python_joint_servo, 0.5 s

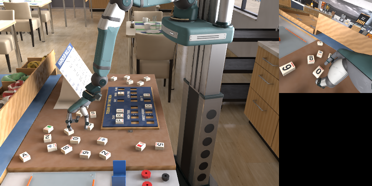R joints -16 83 84 -26 30, 618 191 870, 1 31 -95, 99 -13 -3, 33, tips 15 13 124, 15 80 125, 7 43 74. Torso joints 916. Base. Camera 635 1239 1540, -25 -86 -44, -96 27 2
arm.servo_j([-0.280, 1.449, 1.460, -0.447, 0.516])
arm.gripper.move(0.033)
arm.move_thumb(0.015, 0.013, 0.124)
arm.move_index(0.015, 0.080, 0.125)
arm.move_middle(0.007, 0.043, 0.074)
torso.move(0.916)
base.move(0.000, 0.000, 0.000)

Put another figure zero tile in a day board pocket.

arm.servo_j([-0.278, 1.547, 1.362, -0.529, 0.661])
